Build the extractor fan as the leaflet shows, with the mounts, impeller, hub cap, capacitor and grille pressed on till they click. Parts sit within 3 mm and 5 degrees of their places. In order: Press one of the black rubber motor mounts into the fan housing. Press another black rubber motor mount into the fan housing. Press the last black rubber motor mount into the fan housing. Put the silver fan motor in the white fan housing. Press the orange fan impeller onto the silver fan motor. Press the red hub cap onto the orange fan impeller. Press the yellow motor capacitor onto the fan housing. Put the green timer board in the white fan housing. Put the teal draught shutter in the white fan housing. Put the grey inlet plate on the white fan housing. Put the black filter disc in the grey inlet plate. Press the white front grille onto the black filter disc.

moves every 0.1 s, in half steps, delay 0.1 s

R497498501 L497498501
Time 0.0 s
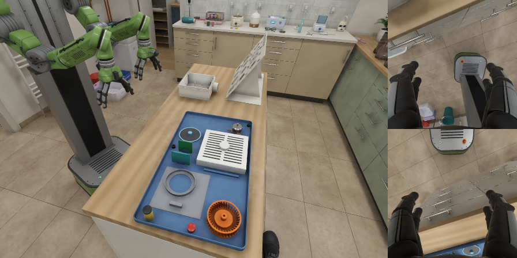C540 R414618446500600500559500581126t518426647i518574647m482574647r482426647e341579460 L437616515502600499440500420126t518574647i518426647m482426647r482574647e369573545

hold
Le504512498
hold
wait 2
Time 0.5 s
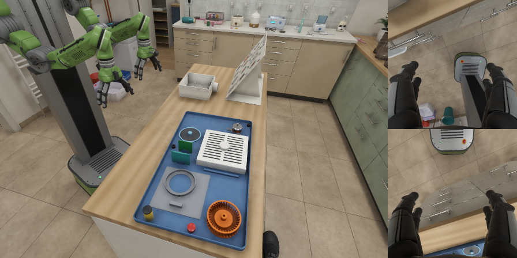C540 R414618446500600500559500581126t518426647i518574647m482574647r482426647e341579460 L437616515502600499440500420126t518574647i518426647m482426647r482574647e369575545

hold
hold
B501498504
B502495511
B504492520
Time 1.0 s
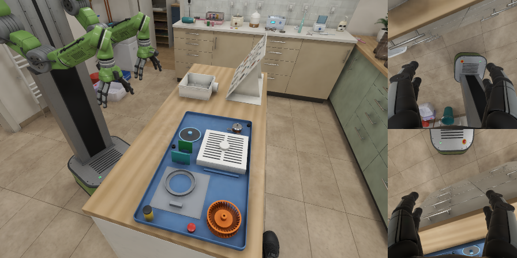C540 R415617446500600500558500581126t518426647i518574647m482574647r482426647e341579460 L437616515502600499441500419126t518574647i518426647m482426647r482574647e368574544

B506488528
B508485536
B510482543
B512479550
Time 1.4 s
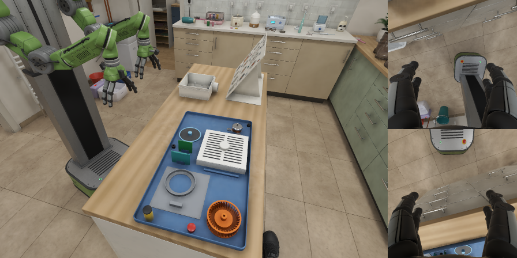C540 R420617449500600500550500587126t518426647i518574647m482574647r482426647e346579455 L436616520502600499449500414126t518574647i518426647m482426647r482574647e365574542

B513476557
R498500499 B514474563
B516472568
B517470573
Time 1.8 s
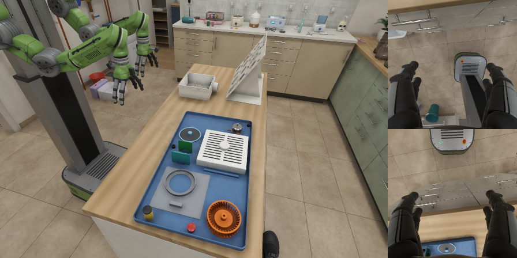C540 R428618454500600500536500593126t518426647i518574647m482574647r482426647e353579450 L433616527502600500463500407126t518574647i518426647m482426647r482574647e360574539

B518469577
B519467581
B521466584
B521465587
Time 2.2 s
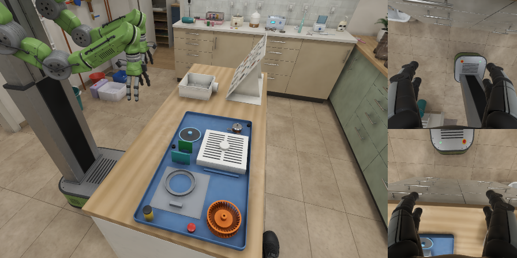C540 R438618464500600500515500599126t518426647i518574647m482574647r482426647e365579444 L427616536502600500484500401126t518574647i518426647m482426647r482574647e353574532

B521464588
B521464589
B521464588
B521464588
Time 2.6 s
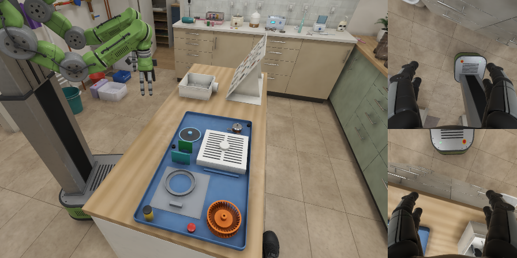C540 R447618478500600500490500599126t518426647i518574647m482574647r482426647e381579440 L418616544502600500510500400126t518574647i518426647m482426647r482574647e348575522

B521465586
B520466584
B519467580
B518469577
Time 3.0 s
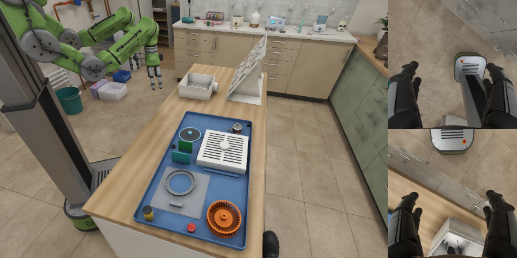C540 R452618493499600500466500594126t518426647i518574647m482574647r482426647e397579440 L407616550502600501533500406126t518574647i518426647m482426647r482574647e345574511

B517471572
B516472567
B514474562
B513477556
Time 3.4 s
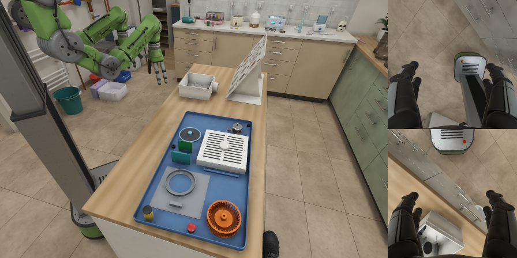C540 R453618507499600500446500584126t518426647i518574647m482574647r482426647e413579444 L397616553502600501554500416126t518574647i518426647m482426647r482574647e344574500

B511480549
B510483542
B507486534
B506489526
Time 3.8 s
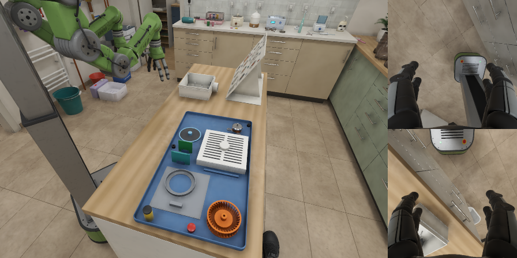C540 R452618515499600500436500576126t518426647i518574647m482574647r482426647e421579448 L391616554501600502564500423126t518574647i518426647m482426647r482574647e345574495

B504492519
B502495511
hold
hold
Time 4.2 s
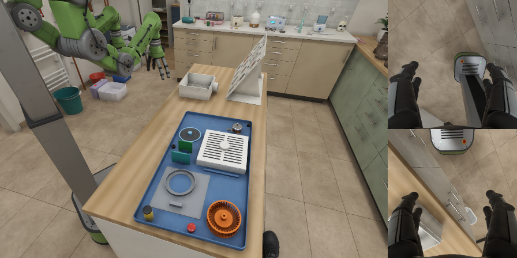C540 R452618517499600500433500574126t518426647i518574647m482574647r482426647e423579449 L389616554501600502567500425126t518574647i518426647m482426647r482574647e346574493

hold
hold
hold
hold
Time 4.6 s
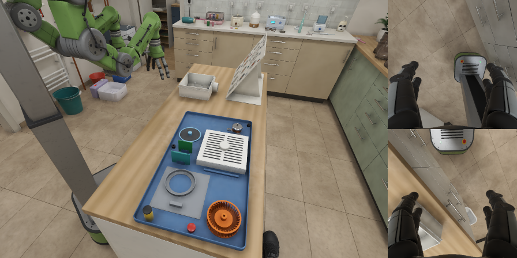C540 R451618518500600500433500574126t518426647i518574647m482574647r482426647e423579449 L388616554501600501567500425126t518574647i518426647m482426647r482574647e346574493

hold
hold
hold
R499502497 L499502497
R499514497e502516501 L499516497e502516501
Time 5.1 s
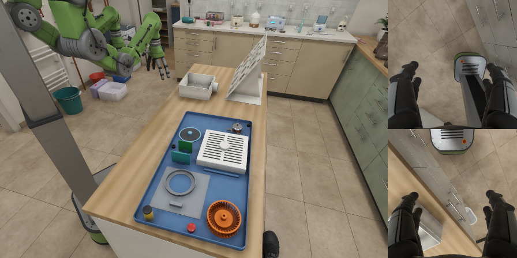C540 R452618517500600500433500574126t518426647i518574647m482574647r482426647e423579449 L388616554501600502567500425126t518574647i518426647m482426647r482574647e346575493

R499532497e502532501 L499532497e502534501
R499548497e500546500 L498546499e500546500
R500550500e500548500 L500548500e500546500
R498544499e502546501 L499544497e502546501
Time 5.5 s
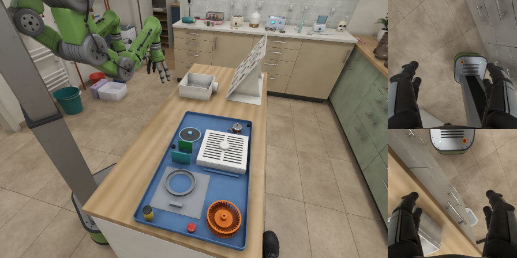C540 R452625517499600500433500574126t518426647i518574647m482574647r482426647e423587449 L388624554501600502567500425126t518574647i518426647m482426647r482574647e345583493

R499530497e501536503 L499530497e502536501
hold
hold
hold
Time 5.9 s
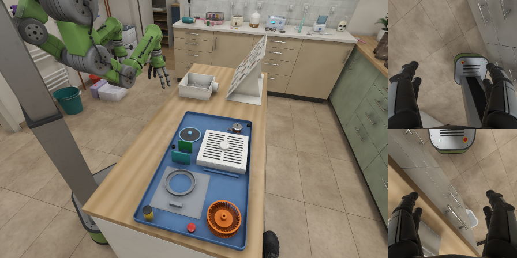C540 R452630517500600500433500574126t518426647i518574647m482574647r482426647e423592449 L389629554501600501567500425126t518574647i518426647m482426647r482574647e346587493

hold
R498500499
R502498494t500503500i500497500m500497500r500503500
R515490476500496500500t500509500i500491500m500491500r500509500
R535484453500490500500t500512500i500488500m500488500r500512500
